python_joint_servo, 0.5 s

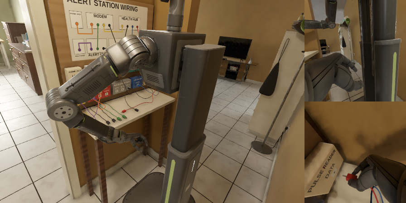R joints 3 56 -17 102 26 -65 138, 505 -422 911, 62 32 -72, -2 -91 -42, 5, tips 13 26 104, 13 49 106, 6 38 52, -8 36 47, -18 35 42. L joints 36 52 -115 100 140 -42 -99, 66 130 802, -68 -23 -69, 6 93 -37, 16, tips 13 -19 104, 13 -60 105, 5 -36 62, -8 -34 56, -18 -33 50. Torso joints 829. Base. Camera -368 602 1386, 58 -69 -44, -74 -67 7
right.servo_j([0.044, 0.984, -0.295, 1.780, 0.450, -1.129, 2.412])
right.gripper.move(0.005)
right.move_thumb(0.013, 0.026, 0.104)
right.move_index(0.013, 0.049, 0.106)
right.move_middle(0.006, 0.038, 0.052)
right.move_ring(-0.008, 0.036, 0.047)
right.move_little(-0.018, 0.035, 0.042)
left.servo_j([0.635, 0.909, -2.014, 1.743, 2.448, -0.733, -1.732])
left.gripper.move(0.016)
left.move_thumb(0.013, -0.019, 0.104)
left.move_index(0.013, -0.060, 0.105)
left.move_middle(0.005, -0.036, 0.062)
left.move_ring(-0.008, -0.034, 0.056)
left.move_little(-0.018, -0.033, 0.050)
torso.move(0.829)
base.move(0.000, 0.000, 0.000)

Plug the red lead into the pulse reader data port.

right.servo_j([0.142, 0.926, -0.328, 1.708, 0.434, -1.163, 2.379])
right.gripper.move(0.000)
right.move_thumb(0.015, 0.044, 0.098)
right.move_index(0.017, 0.030, 0.098)
left.servo_j([0.636, 0.909, -2.015, 1.744, 2.447, -0.732, -1.730])
left.gripper.move(0.017)
left.move_ring(-0.008, -0.034, 0.055)
left.move_little(-0.017, -0.033, 0.050)
